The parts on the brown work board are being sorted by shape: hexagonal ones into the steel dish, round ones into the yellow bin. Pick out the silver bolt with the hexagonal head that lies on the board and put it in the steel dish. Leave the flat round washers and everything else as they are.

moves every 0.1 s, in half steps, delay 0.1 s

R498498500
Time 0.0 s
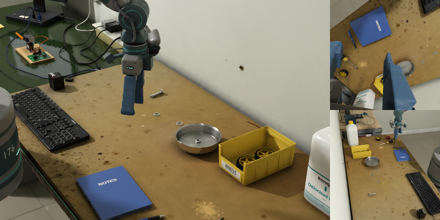C529 R478682590500600500520500598090e403559596

R500500514500496500500
R504504539502492500500
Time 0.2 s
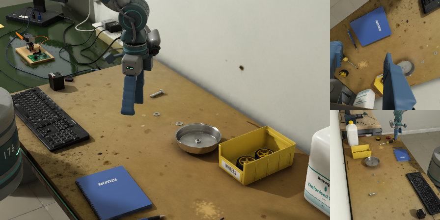C529 R478682591500600500520500598090e403559596

R509508565504488500500
R512514584504486498500
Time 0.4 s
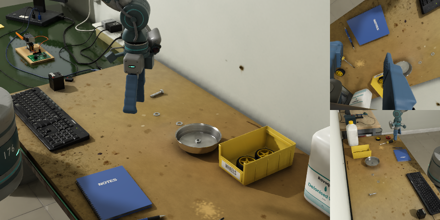C529 R479683596500600501516499599090e404559598

R515516596506484499500
R516516605506482501500
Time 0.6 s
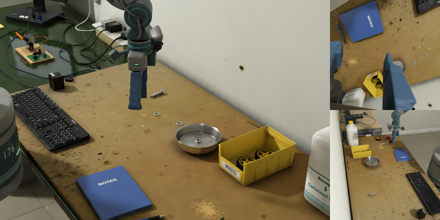C529 R481685605500600502511498599090e405561601

R516520607506482501500
R516524607506482499500
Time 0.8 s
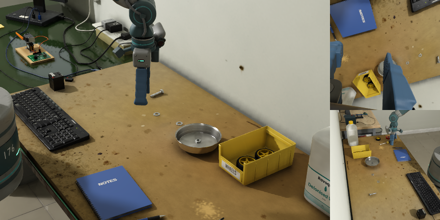C529 R483686617499600504504496600090e408562605

R514524608508482499500
R515522611508484501500
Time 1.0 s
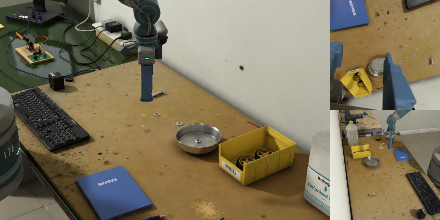C529 R485690628499600505497495600090e411565610

R515522612506484501500
R511526610506482501500
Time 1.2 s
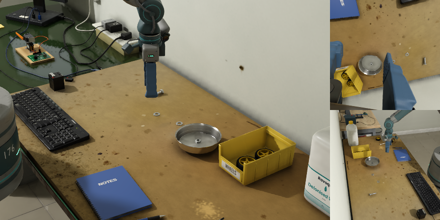C529 R486692641497600507491492599090e414568615

R509528610508482499500
R513528612508484499460
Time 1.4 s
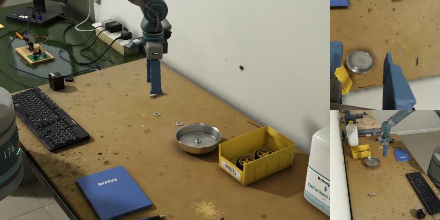C529 R488695653496600509484491598090e417572621

R515530612506484501460
R518532609506482501460
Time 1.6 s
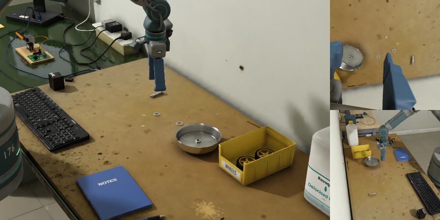C529 R489699665496599510479489597086e420577627

R514534606508482501460
R510532606508482501500
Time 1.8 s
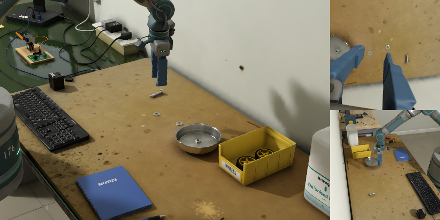C529 R491703677494599511472487595050e423583634

R506534605506482501500
R506538605506484503500
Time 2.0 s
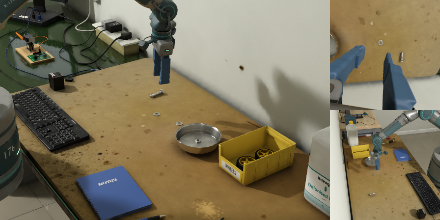C529 R492706688492599513466485593044e425590640

R506546603508484503500
R507554599508482501500
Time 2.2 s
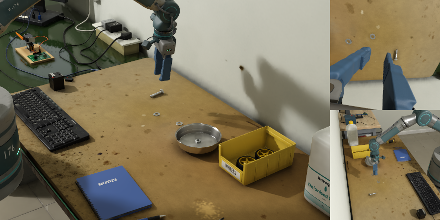C529 R493711700490599514460483590036e427598646

R502560591506482501500
R497566580506484501500
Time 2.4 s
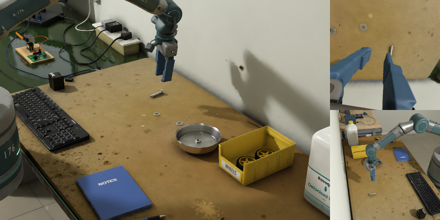C529 R493717710488598515454481587036e429608652

R495566564506484503500
R492562547506482503500
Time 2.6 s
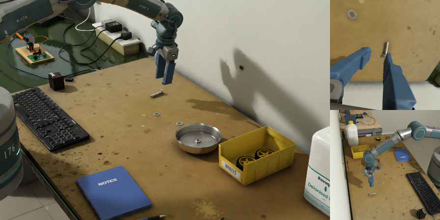C529 R493725719486598515449480584036e431619657

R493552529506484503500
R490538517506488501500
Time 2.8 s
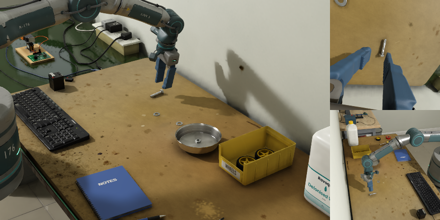C529 R492731723484597515444478580036e431631660

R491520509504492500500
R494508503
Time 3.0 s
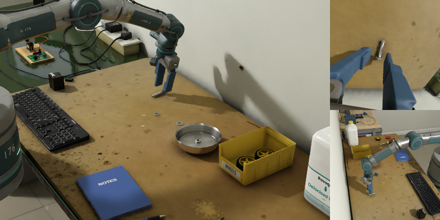C529 R492735725483597516441476577036e432637661

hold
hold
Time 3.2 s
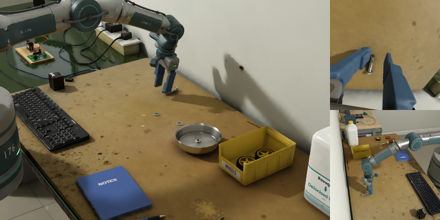C529 R491736725482597516440476577036e431639661

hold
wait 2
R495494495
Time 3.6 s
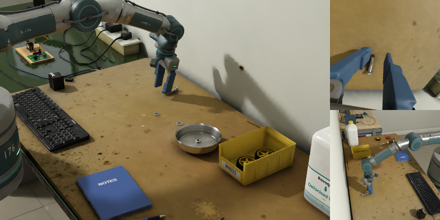C529 R491736725482597517440476577036e432639661

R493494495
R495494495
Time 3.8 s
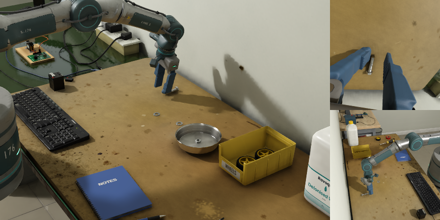C529 R491736725482597517440476577036e431638661

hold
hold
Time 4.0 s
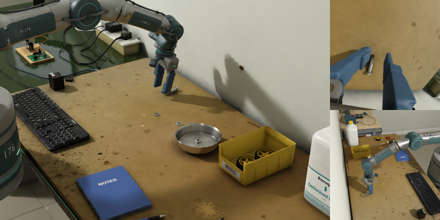C529 R491736725482597517440476577036e431637661

R500496498502500498500
R512496503507502493500
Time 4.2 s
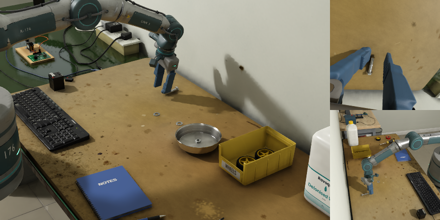C529 R491736725482597517440476577036e431637661

R527494511510504487500
R542494519514506482500
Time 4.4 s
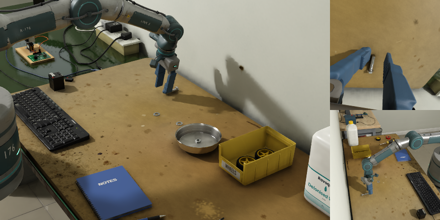C529 R493736726486597520440476577036e432636661

R552494522517506478500
R550492520519506476500
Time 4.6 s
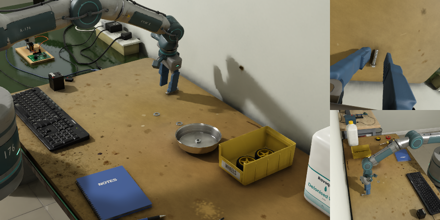C529 R498736728493597525440476576036e432636660

R542490517519506476500
R531490512516506480500
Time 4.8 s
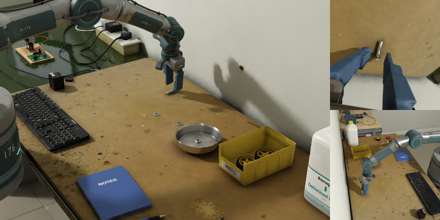C529 R504735731501595532440476576036e432635659

R521490507512506483500
R510494503
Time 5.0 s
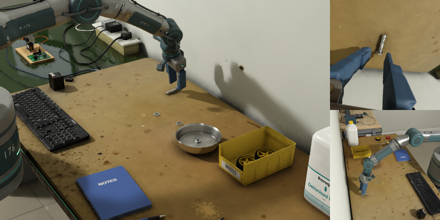C529 R507735732508593536440476576036e432632659

R504496500502500496500
hold
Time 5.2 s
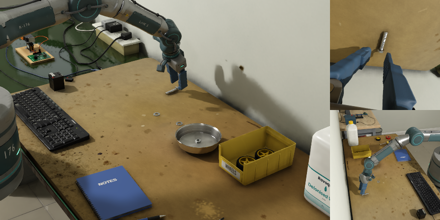C529 R508734732511592538440476576036e432630659

R498496498
hold
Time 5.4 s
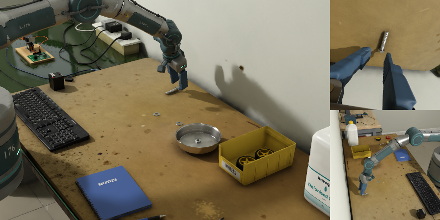C529 R508735732511592538439476576036e432630658

hold
R500508504500500500491
